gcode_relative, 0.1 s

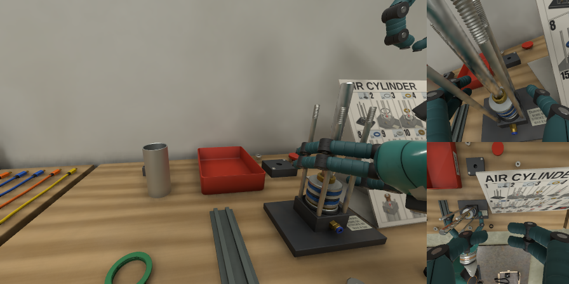R 442 -379 304, 0 0 -100, 0 -100 0, 29, tips 0 -24 129, 12 22 130, -12 22 130. L 417 -244 115, 90 7 -42, -11 -91 -40, 93, tips 0 58 145, 12 -52 146, -12 -53 146. Base. Head -9 17. Camera 200 -14 240, 94 -14 -30, -15 -99 0

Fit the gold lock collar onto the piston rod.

T2 G91 G1 X0.8 Y-0.1 Z0.0 A0.0 B0.0 C0.0 S75.6
T2 M100 (thumb) 0.0 -3.0 -0.1
T2 M100 (index) 0.0 4.3 -5.2
T2 M100 (middle) 0.0 3.1 -5.2
